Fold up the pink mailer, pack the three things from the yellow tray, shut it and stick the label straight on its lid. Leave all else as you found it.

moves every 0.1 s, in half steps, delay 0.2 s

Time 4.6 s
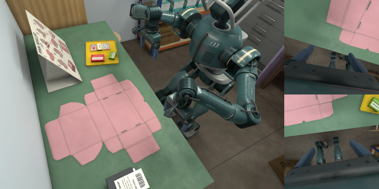C552 R520655444499600500447499585110e503632512 L548670353501600501447500585110e617647345

hold
B505500500
B517500500
B532500500
B545500500
B553500500
B555500500
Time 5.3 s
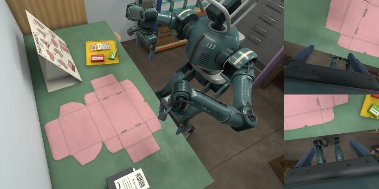C552 R510655438499600500447499585110e493632505 L538670346501600501447500585110e607647339

B551500500
B541500500
B528500500
B512500500
hold
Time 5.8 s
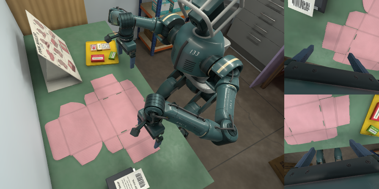C552 R489656424499600501447499585110e472632491 L516671332501600501447500585110e586647325

hold
R523514497500500500488e501488504 L489506514505500503488e500498500 B501500500
R542532493500502500475e505474507 L475516529513502507474e500496500
R553540491e507470506 L469520538516502510500e500496500
R557542492500502500472e507474497 L469520540518502512471e498500502
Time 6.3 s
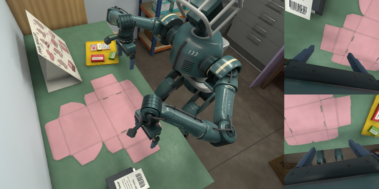C552 R492658423499600501448499585102e472631491 L514671334499600504448496585102e586647325

R558546488 L466520544520502513500
R554552485500502498474e500504473 L464526545520502513473
R551558482500504498500 L461530549520504513500
R547558482498502500476 L460530551520504513474
R542560478498502500500 L460530553522502513500
